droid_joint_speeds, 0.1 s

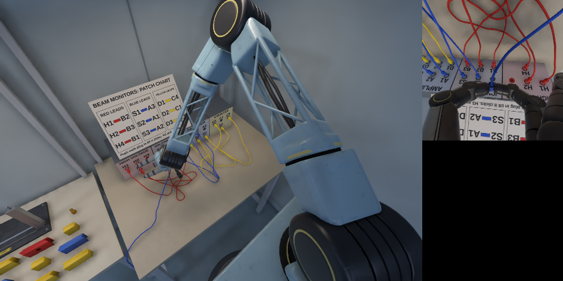R joints 25 65 34 121 32 -50 -136, 731 24 170, 62 -11 -78, 11 99 -6, 6, tips 0 -18 158, 30 123 158, 0 11 161, -30 126 155. Torso joints 818. Camera 142 217 952, 51 -42 -75, -64 -77 0

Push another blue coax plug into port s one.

[-0.10, 0.29, -0.12, -0.49, -0.14, 0.23, -0.05, 1.00, 0.000, 0.000, 0.000, 0.000, 0.000, 0.000, 0.000, 0.000, 0.000, 0.000, 0.000, 0.000, 0.006]
